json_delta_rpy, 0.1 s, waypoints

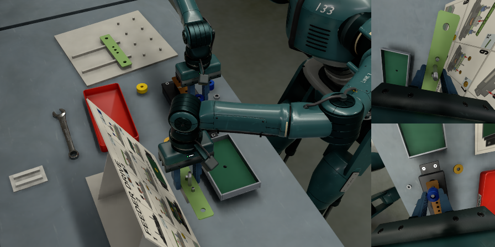R 403 -60 112, -1 0 -100, 100 -8 -1, 27. L 579 222 157, 0 -1 -100, 100 -8 0, 36. Base. Camera 933 973 1128, -31 -65 -69, -90 44 -2

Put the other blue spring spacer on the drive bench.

{"right": {"position": {"x": -17.0, "y": -6.9, "z": 36.0}, "rotation": {"roll": 0.1, "pitch": 0.1, "yaw": 0.1}, "grip": 0.00}, "left": {"position": {"x": -0.7, "y": -0.8, "z": 1.7}, "rotation": {"roll": 0.0, "pitch": 0.1, "yaw": -0.7}, "grip": 0.24}, "base": {"forward": 0.5, "left": 0.0, "turn_left": 0.0}}
